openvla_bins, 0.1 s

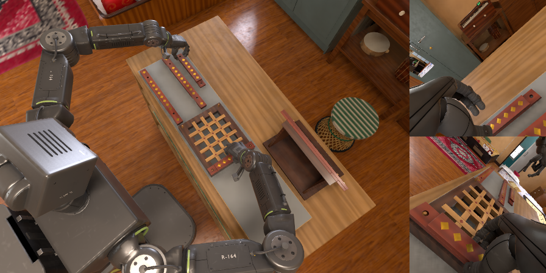R 108 82 1018, 2 37 93, -55 -77 32, 26, tips 12 22 105, 19 60 105, 2 60 104, -8 34 55, -18 33 50. L -100 -338 1081, 0 36 93, -82 53 -20, 22, tips 12 -22 105, 19 -57 105, 5 -56 105, -8 -34 55, -17 -33 50. Base. Camera 1041, -1 -36 -93

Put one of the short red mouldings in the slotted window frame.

128 128 128 128 128 128 36 128 128 128 128 128 128 128 128 128 128 128 128 128 128 128 128 128 128 128 128 128 70 128 128 128 128 128 128 128 128 128 128 128 128 128 128 128 128 128 128
